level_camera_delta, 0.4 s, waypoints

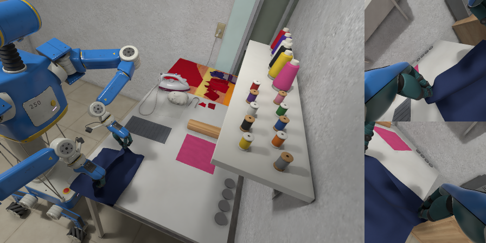R -223 823 450, 0 100 -1, 96 -1 -28, 0, tips 15 40 125, 21 49 125, 5 50 126. L -154 820 656, 20 98 -6, -94 21 28, 0, tips 15 -39 125, 20 -50 125, 5 -51 125. Base. Camera 917, 11 68 73, 99 -16 0

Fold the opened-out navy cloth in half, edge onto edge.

R500460501t502520492i499488495m500494497 L500459499t501480493i500512495m500506497 B500500500
